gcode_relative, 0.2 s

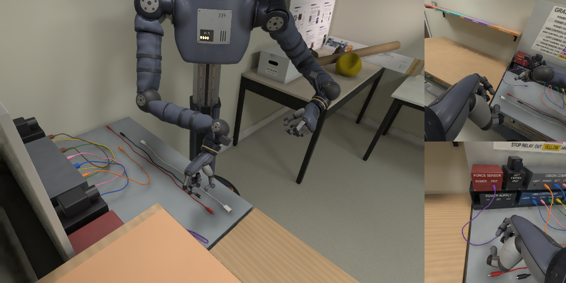R 527 -51 146, 48 19 -85, 26 -96 -6, 14, tips 17 27 107, 17 67 108, 6 44 74, -10 40 66, -22 39 60. L 359 253 294, -12 -75 -65, -99 16 -1, 13, tips 17 -27 107, 17 -67 108, 6 -44 74, -10 -40 66, -21 -39 60. Base. Camera 1105 -101 786, -80 10 -59, 8 99 6

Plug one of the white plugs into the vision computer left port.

T1 G91 G1 X-10.8 Y21.1 Z-11.4 A-2.3 B0.2 C6.4 S14.4
T2 G91 G1 X0.0 Y0.0 Z0.0 A0.0 B0.0 C0.0 S13.3
